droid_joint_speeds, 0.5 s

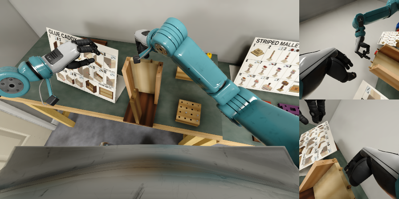R joints 45 8 -49 104 16 -80 36, 502 36 1101, 18 16 -97, 89 39 23, 0, tips 21 45 80, 17 48 125, 6 44 74. L joints 65 81 -90 128 -87 -14 143, 437 194 1152, 64 -42 -65, -33 62 -71, 21, tips 15 -29 124, 21 -65 126, 4 -65 126. Torso joints 441. Base. Head 0 62. Camera 95 0 1479, 47 0 -88, 0 -100 0

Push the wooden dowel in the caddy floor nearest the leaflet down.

[0.02, -0.05, -0.04, -0.08, -0.03, 0.03, 0.03, 1.00, 0.000, 0.000, 0.000, 0.000, 0.000, 0.000, 0.000, 0.000, 0.000, 0.00, 0.00, 0.00, 0.00, 0.00, 0.00, 0.00, 0.78, 0.000, 0.000, 0.000, 0.000, 0.000, 0.000, 0.000, 0.000, 0.000, 0.000, 0.000, 0.000, 0.000, 0.00, 0.00]
